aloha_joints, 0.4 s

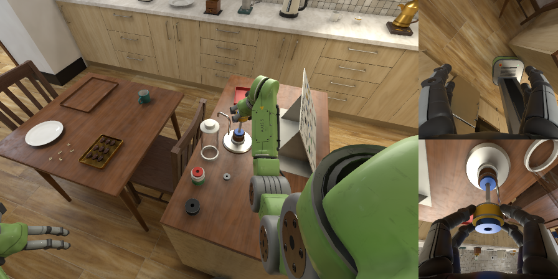R joints 30 13 32 76 151 111 41, 606 -466 186, 48 -13 -87, 26 97 0, 40, tips 19 -28 146, 18 28 146, -18 29 146, -18 -29 146. L joints 18 -37 96 58 70 -159 141, 418 306 201, 0 0 -100, 0 -100 0, 126, tips 18 74 147, 18 -74 147, -18 -74 147, -18 74 147. Torso joints 833. Base. Head -28 50. Camera 105 -38 795, 57 -30 -77, -47 -88 0
[0.318, -0.641, 1.668, 1.012, 1.213, -2.773, 2.466, 1.00, 0.018, 0.074, 0.147, 0.018, -0.074, 0.147, -0.018, -0.074, 0.147, -0.018, 0.074, 0.147, 0.529, 0.231, 0.551, 1.323, 2.640, 1.945, 0.710, 0.32, 0.019, -0.028, 0.146, 0.018, 0.028, 0.146, -0.018, 0.029, 0.146, -0.018, -0.029, 0.146, 0.833, 0.000, 0.000, 0.000, -0.489, 0.871]

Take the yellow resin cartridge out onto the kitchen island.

[0.317, -0.635, 1.664, 1.008, 1.212, -2.772, 2.466, 1.00, 0.018, 0.074, 0.147, 0.018, -0.074, 0.147, -0.018, -0.074, 0.147, -0.018, 0.074, 0.147, 0.516, 0.242, 0.666, 1.337, 2.521, 2.151, 0.625, 0.21, 0.018, -0.015, 0.143, 0.018, 0.009, 0.140, -0.018, 0.009, 0.140, -0.018, -0.010, 0.140, 0.833, 0.000, 0.000, 0.000, -0.487, 0.871]
